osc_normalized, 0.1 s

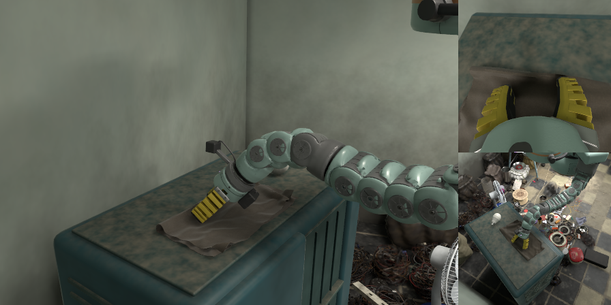R 539 -540 19, 47 -51 -72, -74 -68 0, 62. Camera 867 180 427, -44 -83 -34, -88 47 0

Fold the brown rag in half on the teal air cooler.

[0.005, 0.042, 0.091, -0.001, 0.002, 0.034, -0.40]
